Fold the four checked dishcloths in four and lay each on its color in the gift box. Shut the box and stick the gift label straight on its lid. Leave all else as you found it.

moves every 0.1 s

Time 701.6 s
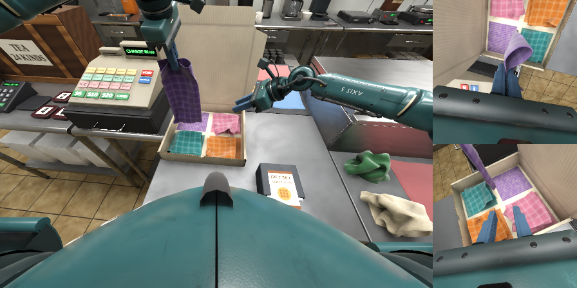C552 R518584359427562528536499593030e611544291 L471550361505597524484525404002e409513303 E500552

L501509505501502500500
L501509505501502500500
L501508505501502500500
L501508505501502500500
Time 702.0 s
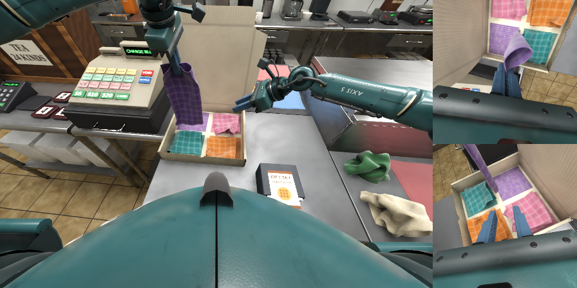C552 R518584359427562528536499593030e611544291 L471554363505597525482526405002e410515304 E500552

L501508505502502500500
L501508505
L500508503
L500508501
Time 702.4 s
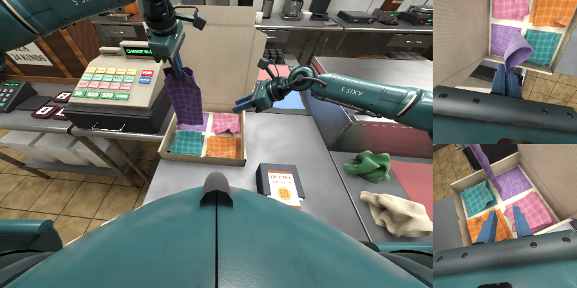C552 R518584359427562528536499593030e611544291 L472558364506596527480527406002e410517305 E500552

L500508500
L500508499
L500508499
L500507500
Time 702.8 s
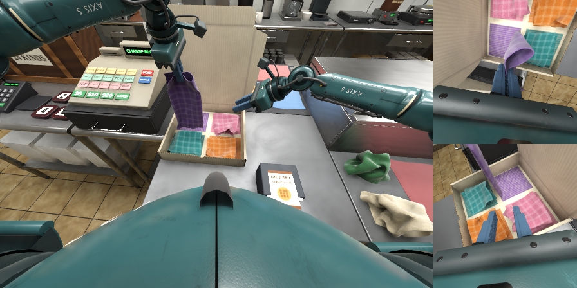C552 R518584359427562528536499593030e611544291 L472561364506596527480527406002e409519305 E500552

L500504500
hold
hold
hold
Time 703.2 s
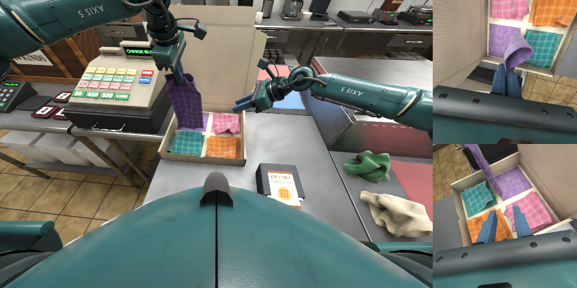C552 R518584359427562528536499593030e611544291 L472562364506596527480527406002e409519305 E500552

hold
hold
hold
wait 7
L500502501
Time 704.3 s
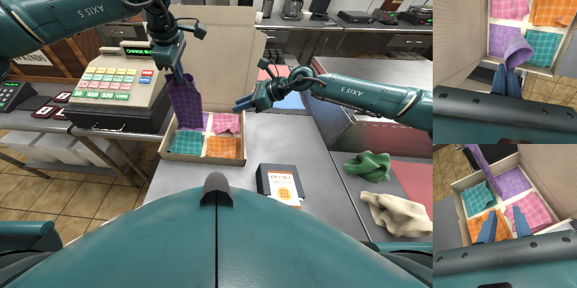C552 R518584359427562528536499593030e611544291 L472562364506596527480527406002e409519305 E500552

L500504501
L500506502
L500506502
L500506502
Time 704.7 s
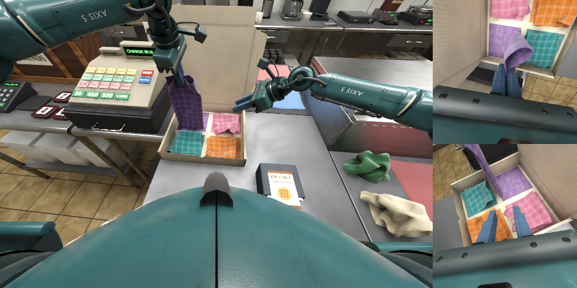C552 R518584359427562528536499593030e611544291 L472564365506596527480527406002e409520305 E500552

L500506501
L500506501
L500506501
L501506504
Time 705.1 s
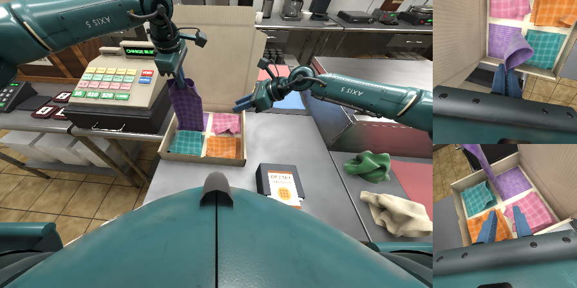C552 R518584359427562528536499593030e611544291 L472567366506596527480527406002e409521306 E500552

L501506507
L501506508500499500500
L501505508
L501505508501499499500
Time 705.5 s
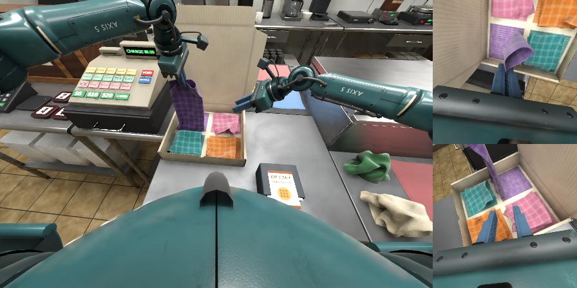C552 R518584359427562528536499593030e611544291 L472569369505596527481527406002e411523307 E500552

L501506508
L502506508501499500500
L502506509
L501506509501499500500
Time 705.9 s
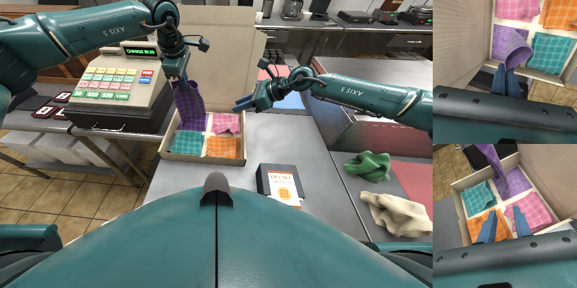C552 R518584359427562528536499593030e611544291 L473571372506596528483528406002e413524308 E500552

L500505509
L500505508
L501506508501500500500
L502507508502499500500
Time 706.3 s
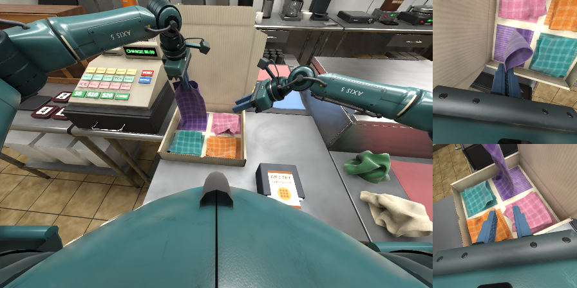C552 R518584359427562528536499593030e611544291 L473574376505596529483529406002e415526309 E500552

L501507507
L500506507
L500506508501499500500
L501507509502499500500
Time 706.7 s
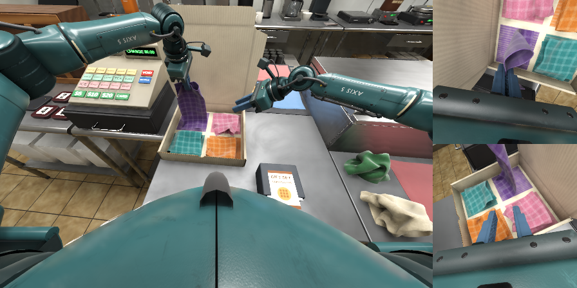C552 R518584359427562528536499593030e611544291 L473577379505595530485531406002e417527310 E500552

L501509509
L500509508502500499500
L501509508502499499500
L501509508502499500500
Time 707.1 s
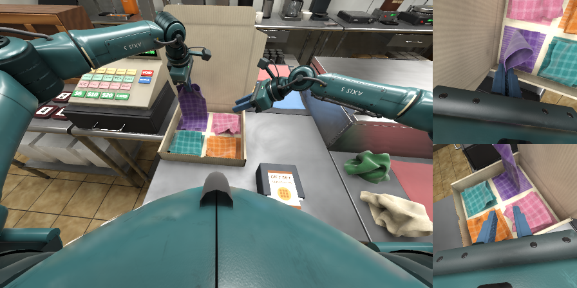C552 R518584359427562528536499593030e611544291 L474581383505594533486533407002e419529311 E500552

L501509508502500500500
L501509508502500500500
L501509508502499500500
L501509508503499499500
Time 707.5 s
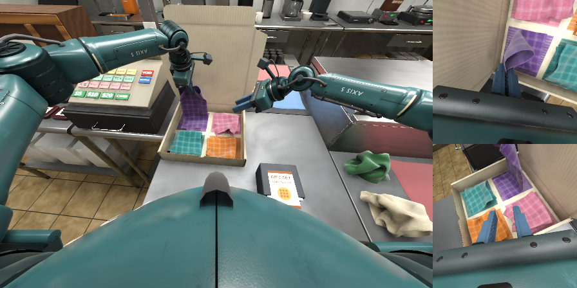C552 R518584359427562528536499593030e611544291 L474585386505594535487535407002e421532312 E500552

L500509507503499499500
L500510506503499500500
L500510506503499500500
L500510507503499500500
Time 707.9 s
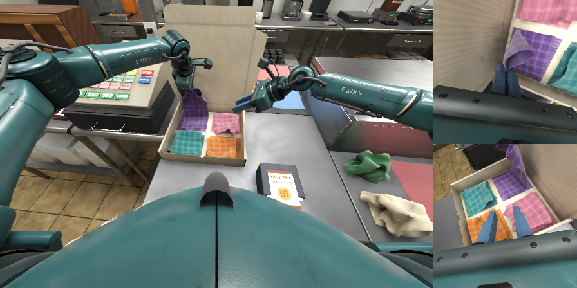C552 R518584359427562528536499593030e611544291 L474589389505592539488539409002e421534312 E500552

L500510507503499499500
L501510507503499499500
L501509506503499500500
L501506504502499500500
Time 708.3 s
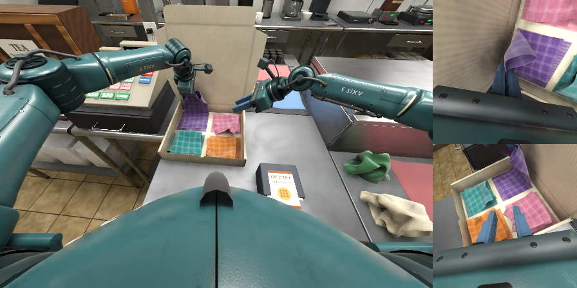C552 R518584359427562528536499593030e611544291 L475594392505590543490543410002e423537312 E500552

hold
hold
hold
L501500500
L501504500
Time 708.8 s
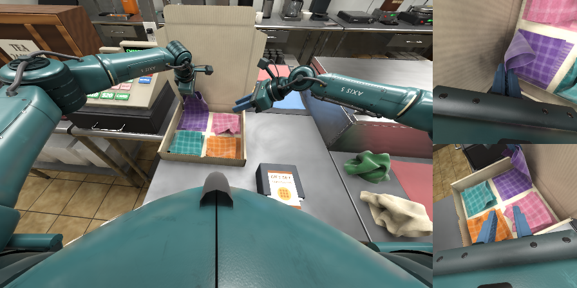C552 R518584359427562528536499593030e611544291 L475594393505590543491544411002e423537312 E500552

L501508500501499500500
L501511500501498500500
L502510500501498500500
L501510500501498500500
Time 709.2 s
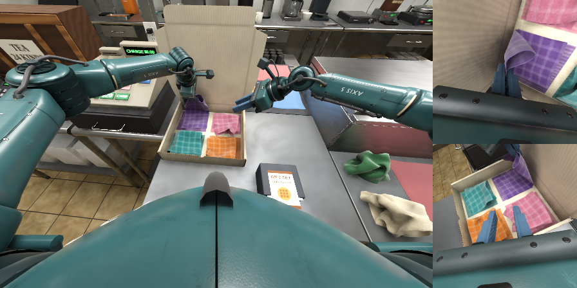C552 R518584359427562528536499593030e611544291 L475598393504590544492545411002e424539313 E500552

L501511499
L501510497501499500500
L501508494502499500500
L499508492
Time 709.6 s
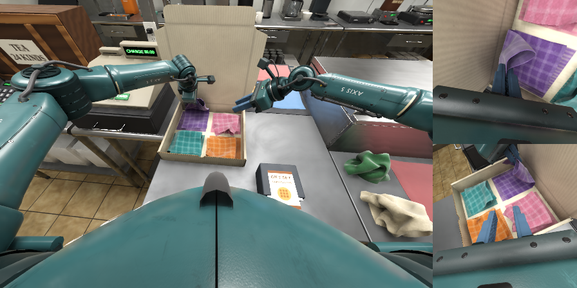C552 R518584359427562528536500593030e611544291 L476602391503589546494546411002e423541312 E500552

L499508492501499500500e494498498
L499508492501499499500
L500507492502499499500
L500508491
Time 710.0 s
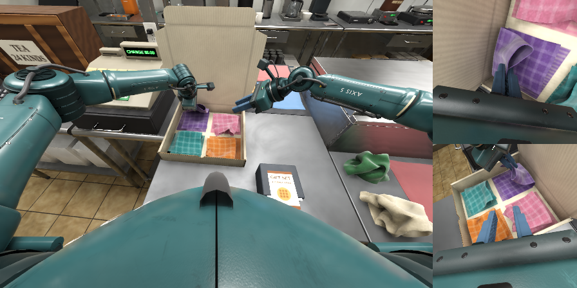C552 R518584359427562528536499593030e611544291 L475607388503588548496548412002e420541311 E500552

L500507492501499500500
L500508492501499500500
L500508493502499500500
L500505496
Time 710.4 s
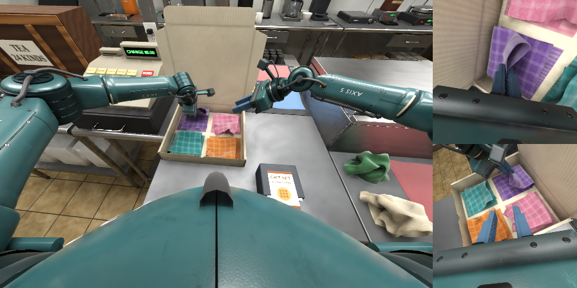C552 R518584359427562528536500593030e611544291 L475610384503587550497550413002e418543311 E500552

hold
hold
hold
hold
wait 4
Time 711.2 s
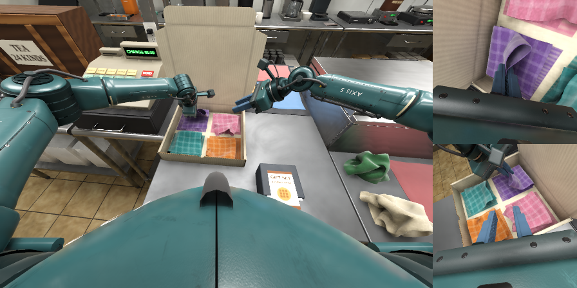C552 R518584359427562528536499593030e611544291 L475610384503587550497550413002e418543311 E500552

L500503497
L500505493501499500500
L500507492
L500507493501500500500
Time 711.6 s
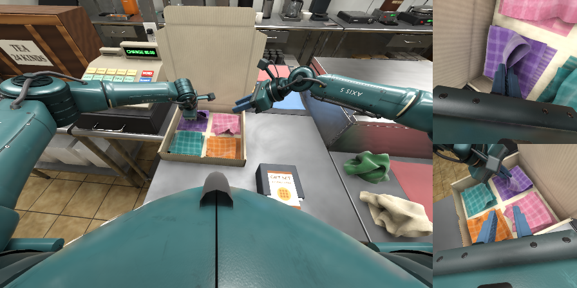C552 R518584359427562528536499593030e611544291 L475612381502586551498551414002e417543310 E500552

L499507494501500500500
L500507493501499500500
L500506493
L500505493502500500500
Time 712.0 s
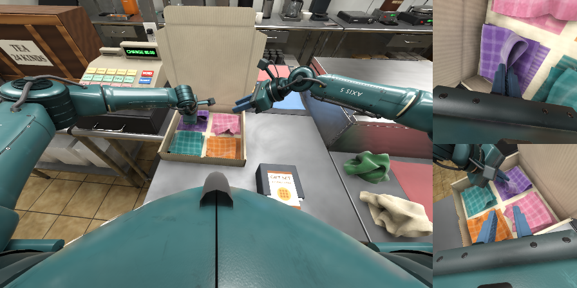C552 R518584359427562528536500593030e611544291 L475615379502585552498552415002e416545310 E500552

L500505493
L500506493501499500500
L500507494501499500500
L501506494
